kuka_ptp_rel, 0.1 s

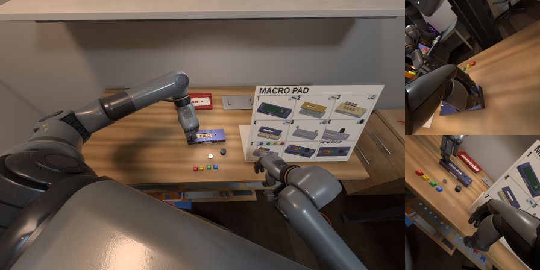R joints -5 45 -42 143 13 -75 28, 370 -101 53, -5 -3 -100, 85 52 -5, 31, tips 17 23 123, 26 71 125, 6 71 125, -13 40 67. L joints 26 58 -32 107 99 -93 -93, 445 221 43, 6 -3 -100, 69 72 2, 12, tips 17 -33 124, 25 -61 125, 6 -60 125, -14 -43 56. Torso joints 633. Head 22 56. Camera 116 26 595, 52 21 -83, 37 -93 0

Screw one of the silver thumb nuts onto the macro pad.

R: GRIP(31.2)
L: PTP_REL {A1 -0.14, A2 0.05, A3 0.12, A4 0.06, A5 -0.02, A6 0.25, A7 0.36}
L: GRIP(12.5)
L: SET_index({index_x 0.1, index_y 1.1, index_z -0.5})
